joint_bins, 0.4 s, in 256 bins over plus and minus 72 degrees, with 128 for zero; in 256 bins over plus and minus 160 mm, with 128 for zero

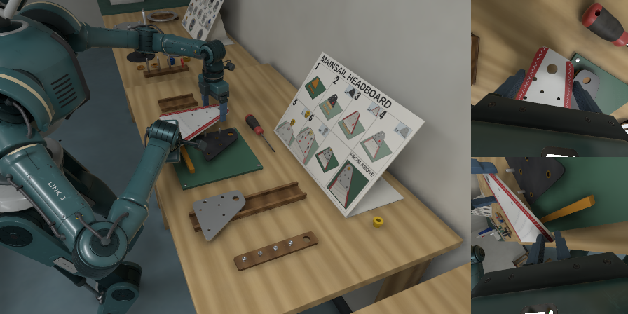R joints 43 43 -62 123 -107 58 71, 360 -13 914, 6 70 -71, -7 -70 -71, 21. L joints 68 34 -69 89 -108 99 78, 501 167 910, -2 1 -100, 45 -89 -1, 93. Torso joints 404. Base. Camera 394 -849 1541, 14 76 -63, 98 -18 0

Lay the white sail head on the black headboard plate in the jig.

124 146 136 126 149 125 106 49 131 109 125 114 125 128 133 197 128 128 128 128
